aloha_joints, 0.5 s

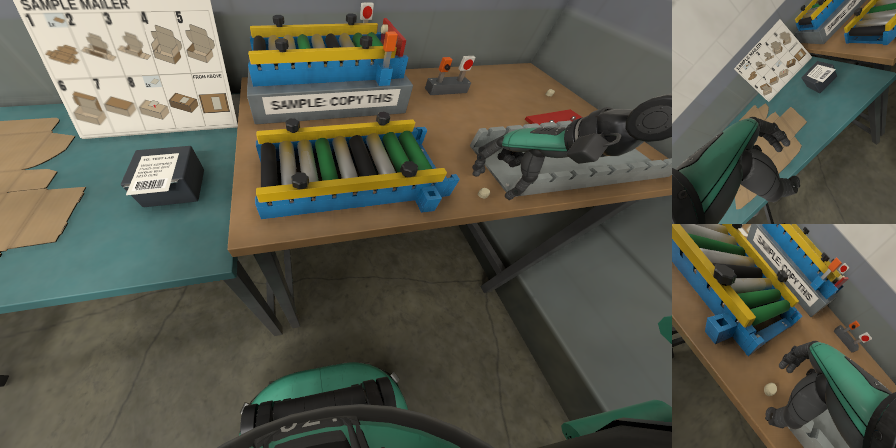R joints 75 103 -72 118 95 -44 -6, 446 -401 896, 1 0 -100, 94 34 1, 60, tips 15 7 124, 23 81 125, 6 83 125, -10 41 66, -22 40 59. L joints 142 122 -85 108 97 -101 -22, 273 559 1063, 1 0 -100, -98 19 -1, 46, tips 15 -16 124, 24 -78 126, 7 -77 125, -10 -40 66, -22 -39 59. Torso joints 201. Base. Head -10 45. Camera 154 -14 1237, 56 -12 -82, -17 -98 3
[2.473, 2.134, -1.477, 1.879, 1.696, -1.764, -0.391, 0.48, 0.015, -0.016, 0.124, 0.024, -0.078, 0.126, 0.007, -0.077, 0.125, -0.010, -0.040, 0.066, -0.022, -0.039, 0.059, 1.309, 1.796, -1.263, 2.060, 1.658, -0.760, -0.099, 0.63, 0.015, 0.007, 0.124, 0.023, 0.081, 0.125, 0.006, 0.083, 0.125, -0.010, 0.041, 0.066, -0.022, 0.040, 0.059, 0.201, 0.000, 0.000, 0.000, -0.174, 0.784]

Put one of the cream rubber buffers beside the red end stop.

[2.475, 2.129, -1.471, 1.875, 1.699, -1.769, -0.388, 0.48, 0.015, -0.017, 0.124, 0.024, -0.078, 0.126, 0.007, -0.077, 0.125, -0.010, -0.040, 0.066, -0.021, -0.039, 0.059, 1.307, 1.810, -1.294, 2.068, 1.663, -0.704, -0.116, 0.37, 0.016, 0.019, 0.124, 0.024, 0.070, 0.125, 0.006, 0.070, 0.125, -0.010, 0.041, 0.065, -0.021, 0.040, 0.058, 0.198, 0.000, 0.000, 0.000, -0.177, 0.784]
